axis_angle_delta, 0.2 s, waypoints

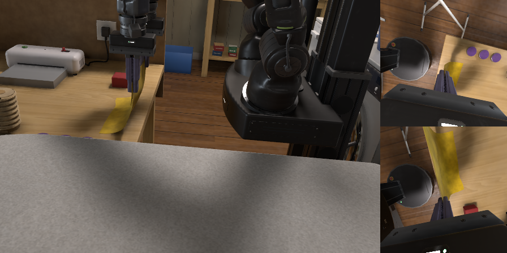R 442 -16 141, 1 0 -100, 100 0 1, 2. L 441 193 141, 0 0 -100, 100 1 0, 2. Camera 274 1064 509, 0 -88 -48, -100 -5 7

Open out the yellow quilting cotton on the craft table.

right position: -4.5 -1.5 4.9; rotation: -0.34 0.46 0.82 0.9; gripper: 0.0
left position: -4.4 -1.4 4.9; rotation: 0.05 0.30 0.95 0.8; gripper: 0.6
